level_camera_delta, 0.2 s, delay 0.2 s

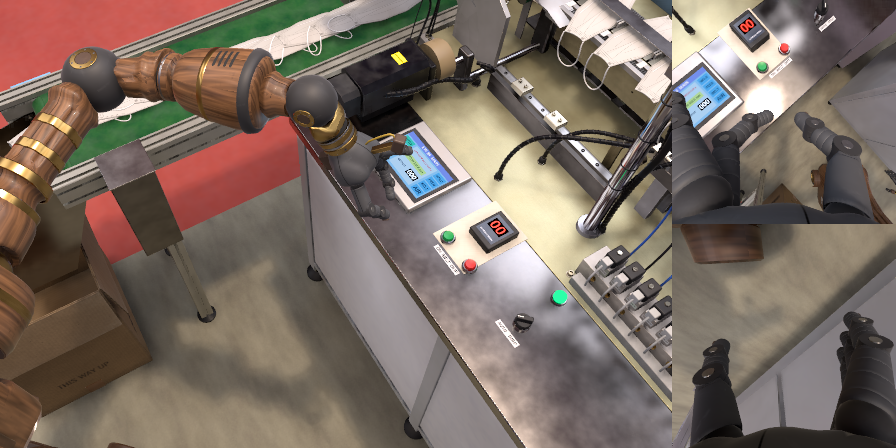R -612 1569 -174, 8 99 -10, 97 -10 -23, 126, tips 0 -75 145, 23 74 147, 0 74 147, -23 74 147. L 76 882 582, 50 84 -19, -28 -5 -96, 24, tips 0 22 145, 23 -103 129, 0 -20 147, -23 -103 129. Camera 1871, -1 85 52, 100 1 0

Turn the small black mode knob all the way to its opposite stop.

R500500500 L510499477501503493500t500500500i500500500m500500500r500499500
